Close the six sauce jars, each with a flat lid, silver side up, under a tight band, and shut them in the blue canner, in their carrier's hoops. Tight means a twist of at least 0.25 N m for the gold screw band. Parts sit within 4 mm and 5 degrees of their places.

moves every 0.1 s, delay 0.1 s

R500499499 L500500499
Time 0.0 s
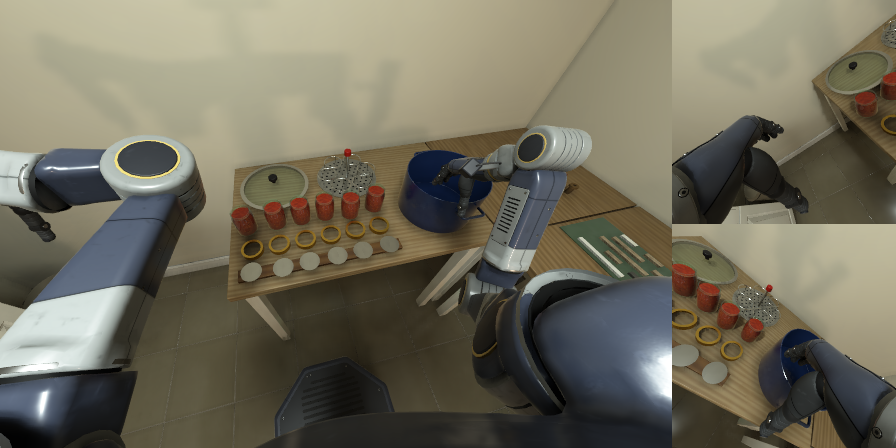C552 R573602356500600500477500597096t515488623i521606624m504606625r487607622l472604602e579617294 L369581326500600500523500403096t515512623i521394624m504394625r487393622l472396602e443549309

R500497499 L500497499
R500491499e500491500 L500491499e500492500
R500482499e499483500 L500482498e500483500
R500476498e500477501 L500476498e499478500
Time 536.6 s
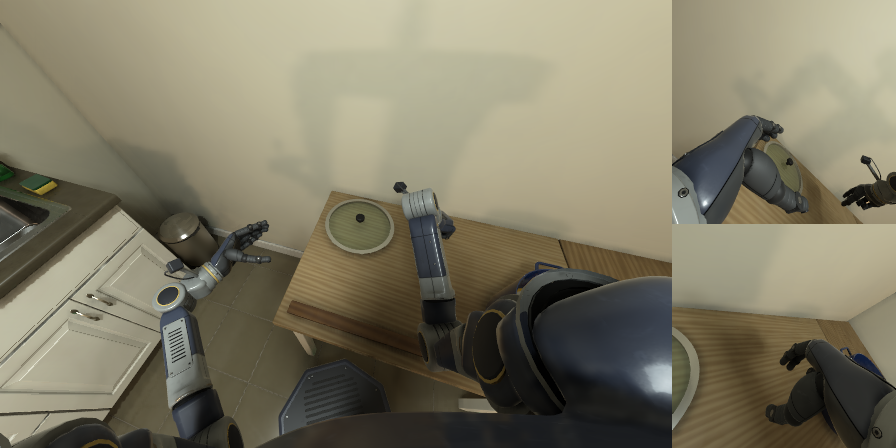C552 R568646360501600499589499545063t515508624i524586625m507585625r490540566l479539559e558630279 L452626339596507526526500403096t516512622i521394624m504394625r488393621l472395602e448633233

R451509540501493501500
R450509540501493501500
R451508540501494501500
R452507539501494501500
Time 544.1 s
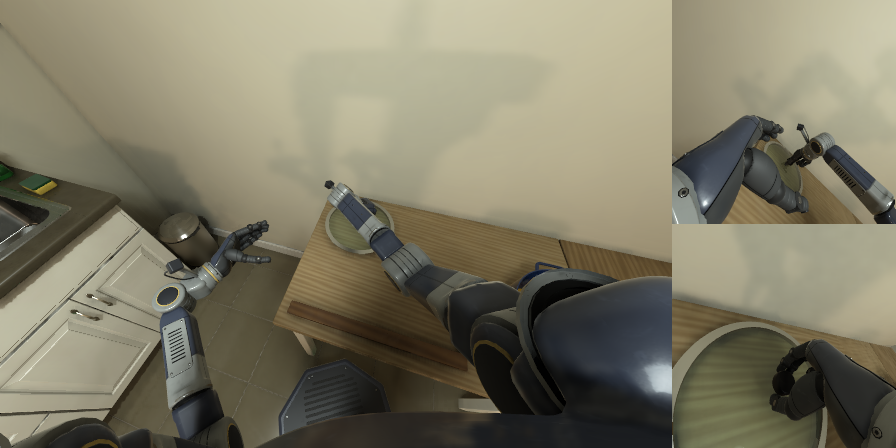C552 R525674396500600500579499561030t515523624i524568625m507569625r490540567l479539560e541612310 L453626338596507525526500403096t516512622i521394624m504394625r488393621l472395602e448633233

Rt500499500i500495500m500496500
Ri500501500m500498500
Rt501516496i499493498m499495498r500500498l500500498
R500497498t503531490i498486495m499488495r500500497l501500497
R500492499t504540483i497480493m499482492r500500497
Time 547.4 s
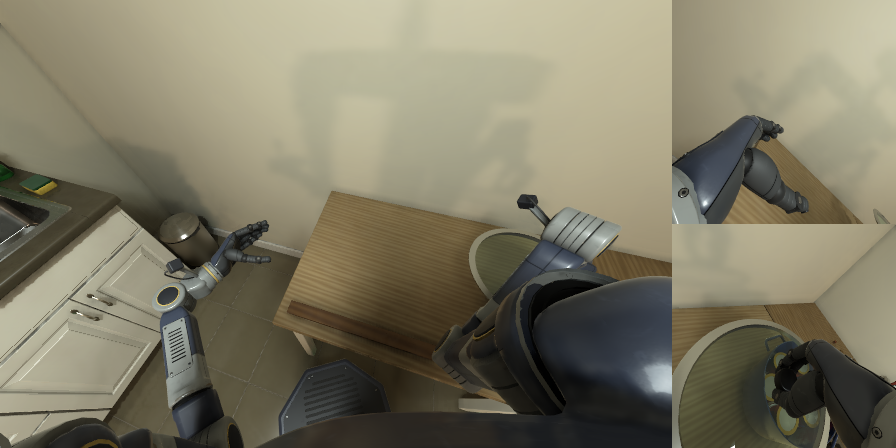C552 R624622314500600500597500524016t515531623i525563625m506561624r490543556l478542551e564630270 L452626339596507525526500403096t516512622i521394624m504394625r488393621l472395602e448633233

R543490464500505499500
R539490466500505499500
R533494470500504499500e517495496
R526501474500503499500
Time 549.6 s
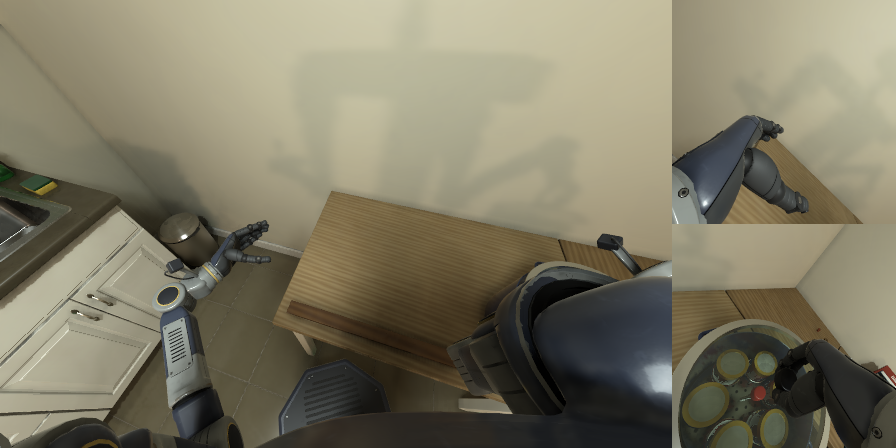C552 R650628292500600500599500514016t516531623i525563624m505561624r490543556l478542551e571629268 L452627339596507525526500403096t516512622i521394624m504394625r488393621l472395602e447633233

hold
Rt505534484i496479492m500487494
hold
hold
hold
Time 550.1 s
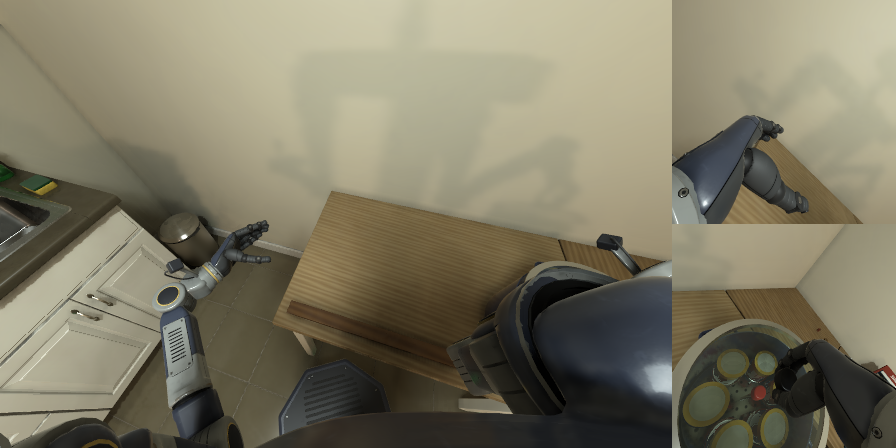C552 R650628292500600500599500514016t515531623i525563624m506561624r490543556l478542551e571629268 L452627339596507525526500403096t516512622i521394624m504394625r488393621l472395602e447633233

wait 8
Ri495478491
hold
hold
hold
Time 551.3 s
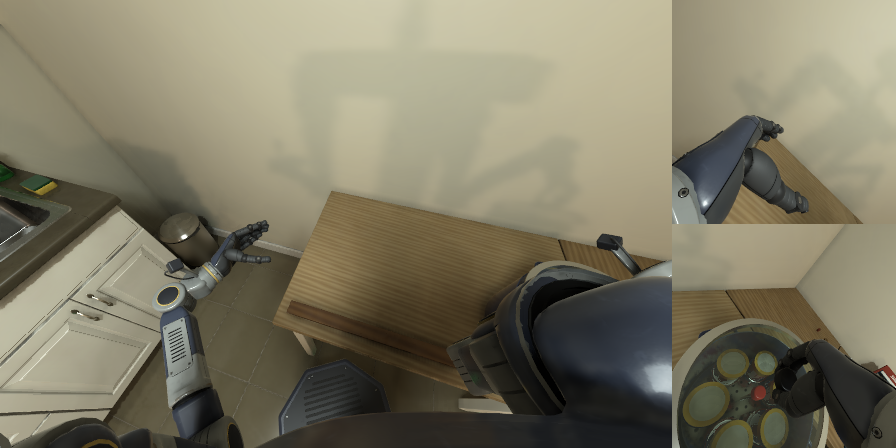C552 R650628292500600500599500514016t515531623i526562624m506561624r490543556l478542551e571629268 L452627339596507525526500403096t516512622i521394624m504394625r488393621l472395602e447633233

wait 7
Rt507535484i494478491
hold
hold
Ri497479492
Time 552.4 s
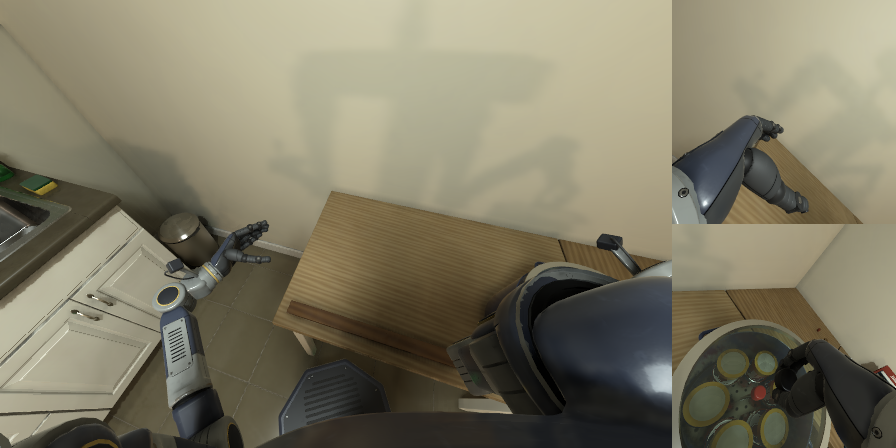C552 R650628292500600500599500514016t516531623i523563624m506561624r490543556l478542551e571629268 L452627339596507525526500403096t516512622i521394624m504394625r488393621l472395602e447633233

hold
hold
Rt503535483m500488494
hold
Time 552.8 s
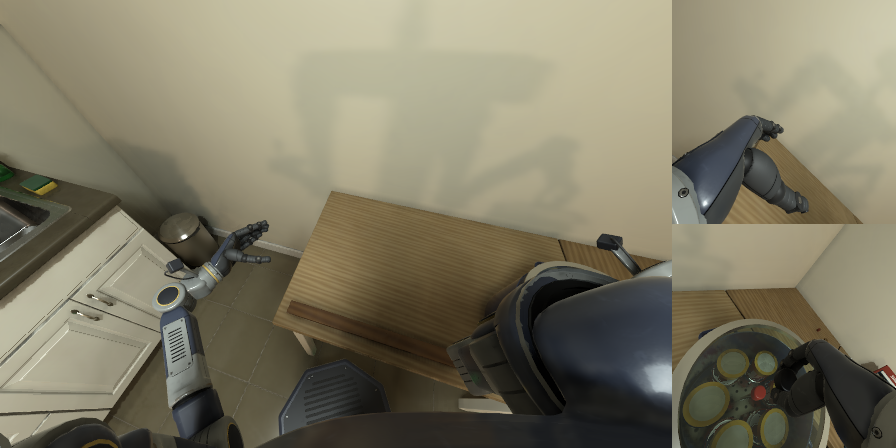C552 R650628292500600500599500514016t518530623i523563624m506560624r490543556l478542551e571629268 L452627339596507525526500403096t516512622i521394624m504394625r488393621l472395602e447633233

hold
R498498499
R497499498500500500500
R497502498499500502500t503534484
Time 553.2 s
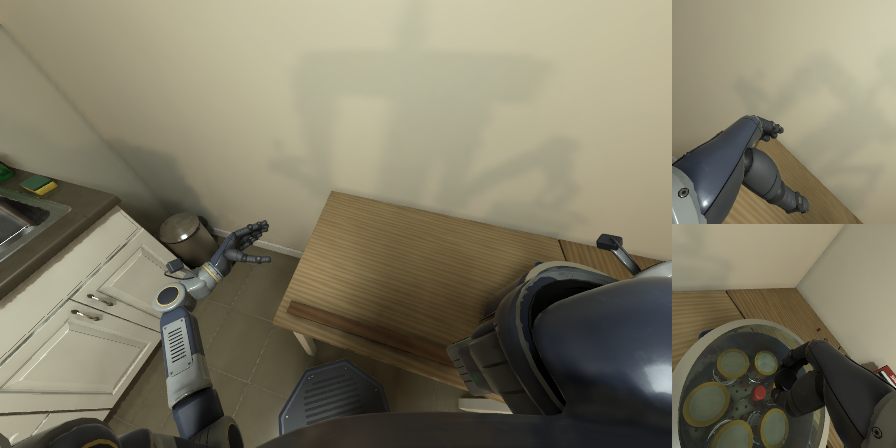C552 R649628292500600500599500514016t517531623i523563624m506561624r490543556l478542551e571629267 L452627339596507525526500403096t516512622i521394624m504394625r488393621l472395602e447633233

R498506498499501503500
R499509499
R499511499
R499509498
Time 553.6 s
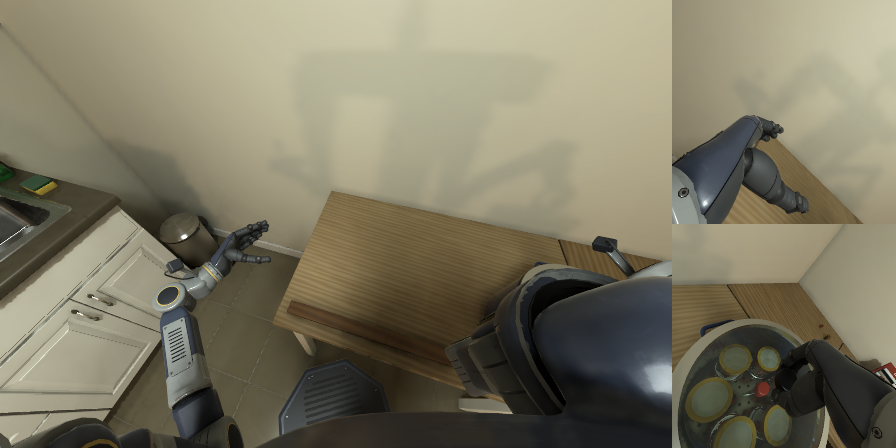C552 R649632292497600499599503513016t516531623i523563624m506561624r490543556l478542551e569629267 L452627339596507525526500403096t516512622i521394624m504394625r488393621l472395602e447633233

R499507498
R499504498t502534484
R499502499
hold
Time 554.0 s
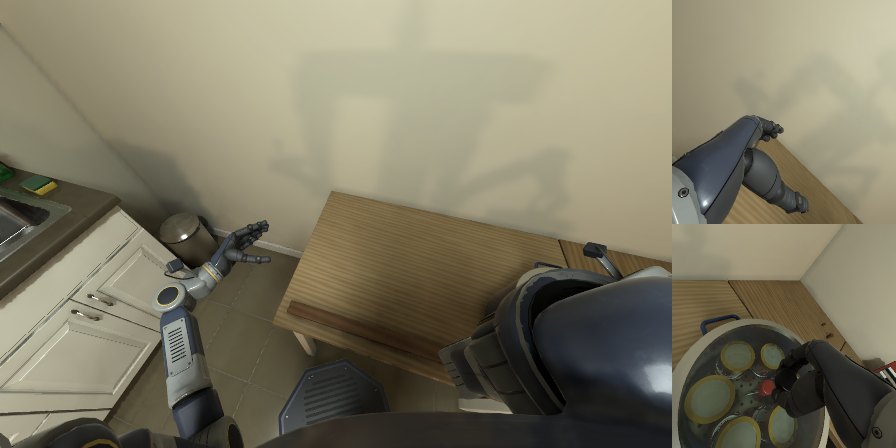C552 R649637292497600499599503513016t516531623i523563624m506561624r490543556l478542551e566630266 L452627339596507525526500403096t516512622i521394624m504394625r488393621l472395602e447633233

hold
hold
R499498498
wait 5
Rt501534484
hold
hold
R499500498t500518494i499489497m500494497
Rt501500500i500499500m500499500
R499500498500499501500t500499500i500502500m500501500
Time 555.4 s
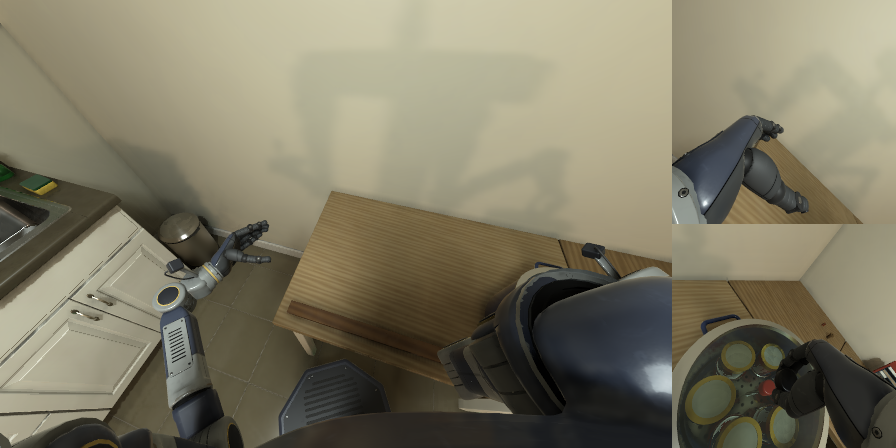C552 R649637292497600499599503512017t516530623i523563624m505561624r490543556l478542551e566631266 L452627339596507525526500403096t516512622i521394624m504394625r488393621l472395602e448633233

Rt500498500i500503500m500503500
Rt500497500i499504501m500504500
Rt499492500i500510501m500510501r500499502l500499501
Rt499484500i500521501m500521500r501497503l501497503
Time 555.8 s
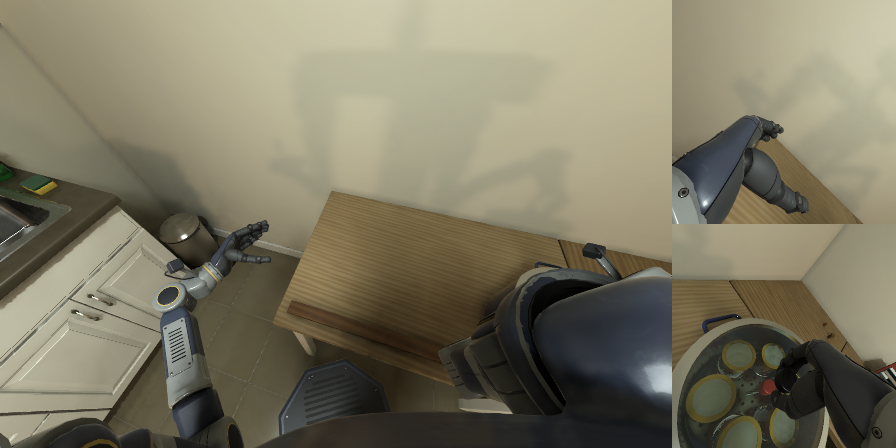C552 R649637292496600499599504513023t516526624i523565624m505564624r490543556l478541551e567630266 L452627339596507525526500403096t516512622i521394624m504394625r488393621l472395602e448633233

Rt499478501i500533500m501530500r500499505l501498505
R500501499t500475501i499539497m501536498r500499503
Rt500478500i499537491m501526500r499501505
Rt500484498i500513496m500516499r500499505l500501503
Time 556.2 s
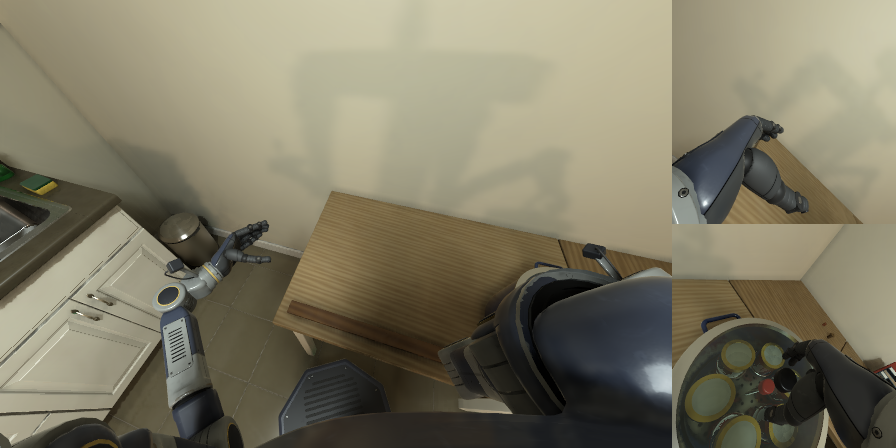C552 R649637292496600499599504513089t515500625i523607624m506601624r490541561l479539556e567630266 L452627339596507525526500403096t516512622i521394624m504394625r488393621l472395602e448633233

Ri501495502m500506501
Ri501491504l500500502
Rm500499501r500500501l500500501
Rm500497501
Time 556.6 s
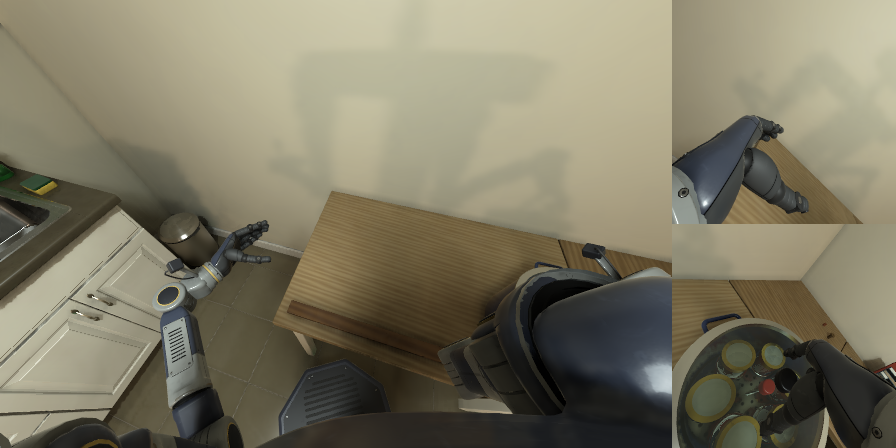C552 R649637292497600499599503513096t515488623i523605625m506611625r490540566l478540559e567630266 L452627339596507525526500403096t516512622i521394624m504394625r488393621l472395602e448633233

Rl501500501
Rm500496501
Rm500495501
Rm500494501
hold
Rm500495501
Rm500495501
hold
hold
Rm500495500
hold
hold
Rm500498501
hold
Rm500499501
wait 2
Rm500500501
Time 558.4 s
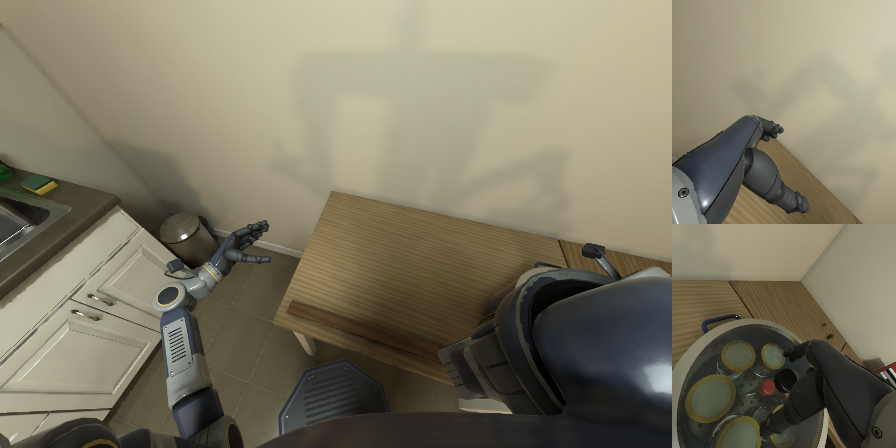C552 R649637292497600499599503513096t515488623i523605625m506605626r490540566l479540559e567630266 L452627339596507525526500403096t516512622i521394624m504394625r488393621l472395602e448633234

hold
hold
Rm500501500
hold
hold
hold
Rm500502500
hold
Rm500502499
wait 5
Rm500500501
hold
hold
hold
hold
R500499499500500499500
R500494498501500498500
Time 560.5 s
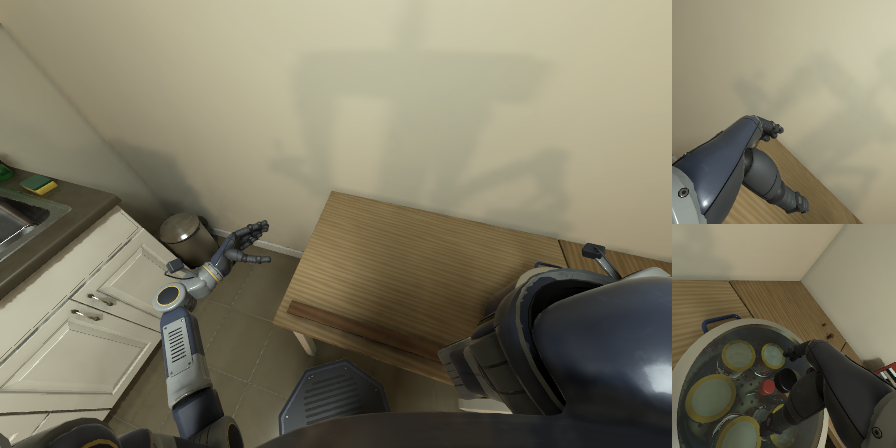C552 R649637292497600499599503513096t515488623i523605625m506607625r490540566l479540559e567630266 L452627339596507525526500403096t516512622i521394624m504394625r488393621l472395602e448633233

R499486498501500497500
R498477498
R493470498
R487464495
